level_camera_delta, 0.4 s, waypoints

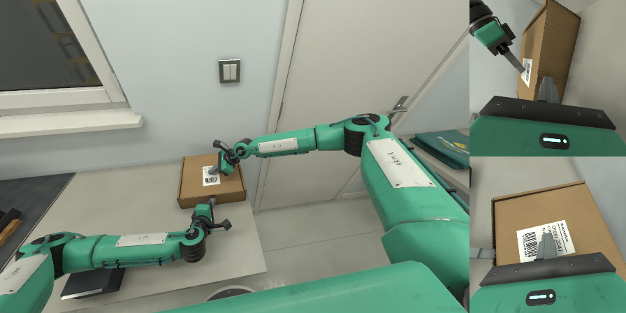R -108 548 481, -70 71 4, -5 -11 99, 0. L -92 581 347, 13 39 91, 6 91 -40, 0. Base. Camera 647, 0 68 73, 100 0 0

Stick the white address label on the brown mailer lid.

R503505485499500499503 L500500501500500500503
